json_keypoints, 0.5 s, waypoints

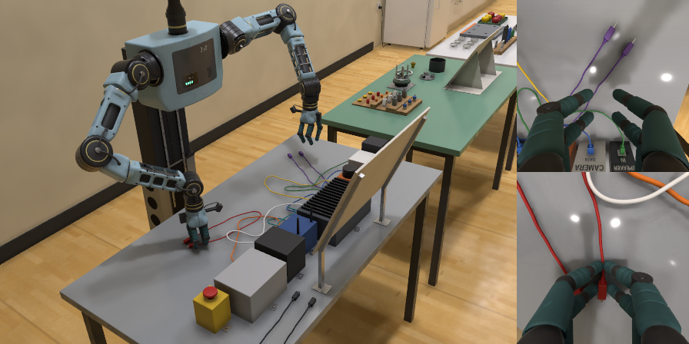R 285 -244 17, 1 0 -100, 86 -52 1, 0, tips 18 -7 133, 19 8 133, -19 13 131, -19 -14 131. L 298 419 121, 0 0 -100, -1 100 0, 25, tips 19 21 131, 19 -21 131, -19 -21 131, -19 21 131. Base. Camera 1325 -1191 1051, -55 68 -49, 79 61 -6
{"right": {"points": [284.0, -244.5, 136.6, 276.2, -239.2, 16.6, 293.4, -249.5, 16.7], "thumb": [18.2, -6.6, 132.9], "index": [18.6, 7.9, 133.0], "middle": [-18.6, 12.8, 131.0], "ring": [-18.6, -14.4, 130.7]}, "left": {"points": [297.5, 418.9, 241.1, 297.4, 441.4, 121.1, 297.8, 396.2, 121.1], "thumb": [18.7, 20.6, 131.1], "index": [18.6, -20.8, 131.0], "middle": [-18.6, -20.8, 131.0], "ring": [-18.6, 21.0, 131.3]}, "base": [0.0, 0.0, 0.000]}

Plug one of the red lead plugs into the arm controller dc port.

{"right": {"points": [284.4, -244.2, 147.6, 276.2, -239.5, 27.6, 293.4, -249.8, 27.7], "thumb": [18.3, 26.1, 108.1], "index": [18.6, -37.6, 93.2], "middle": [-18.6, -30.8, 97.5], "ring": [-18.6, 29.2, 98.3]}, "left": {"points": [298.5, 418.3, 241.1, 298.4, 440.9, 121.1, 298.7, 395.7, 121.1], "thumb": [18.9, 20.8, 131.1], "index": [18.6, -21.4, 131.0], "middle": [-18.6, -20.9, 130.9], "ring": [-18.6, 21.3, 131.2]}, "base": [0.1, 0.2, 0.000]}
